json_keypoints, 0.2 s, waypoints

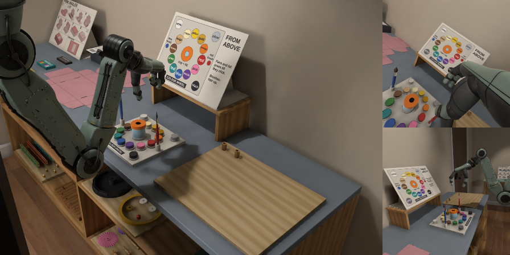R 332 406 257, 0 21 -98, 54 82 18, 68, tips 19 13 149, 31 100 150, 8 100 150, -14 48 80. Base. Camera 554 -799 831, -5 86 -51, 100 7 2
{"arm": {"points": [332.2, 381.3, 374.5, 308.5, 370.2, 249.5, 355.8, 442.4, 264.9], "thumb": [19.2, 12.8, 148.9], "index": [30.9, 99.6, 150.3], "middle": [8.3, 99.6, 150.1], "ring": [-13.5, 48.1, 79.6]}, "base": [0.0, 0.0, 0.000]}

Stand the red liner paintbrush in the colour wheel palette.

{"arm": {"points": [309.4, 387.6, 394.1, 288.4, 381.2, 267.9, 332.6, 456.8, 288.8], "thumb": [19.3, 11.4, 148.9], "index": [30.9, 100.5, 150.3], "middle": [8.3, 100.6, 150.1], "ring": [-13.5, 48.0, 79.7]}, "base": [0.0, -0.1, 0.000]}
